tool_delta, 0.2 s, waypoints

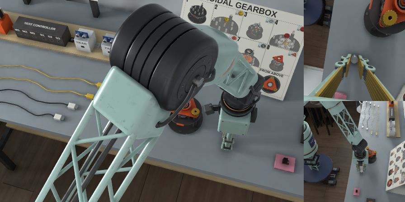R 180 1173 547, 0 100 0, 20 0 98, 24. Camera 1204, -5 86 51, 100 6 0

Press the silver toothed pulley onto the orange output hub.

R500500499500500500488
